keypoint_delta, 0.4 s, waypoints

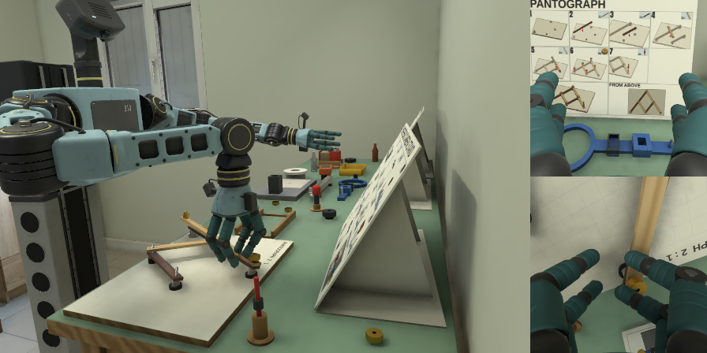R -65 281 675, -1 100 0, 72 1 69, 23, tips 19 -26 131, 19 13 127, -19 3 123, -19 -25 131. L 234 157 1334, 93 12 -35, -35 0 -94, 112, tips 19 66 131, 19 -66 131, -19 -66 131, -19 66 131. Base. Camera 326, -1 20 98, 100 5 0

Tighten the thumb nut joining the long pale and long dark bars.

R506503505477500476524500525t500500500i500534504m500562505r500499500 L502502501
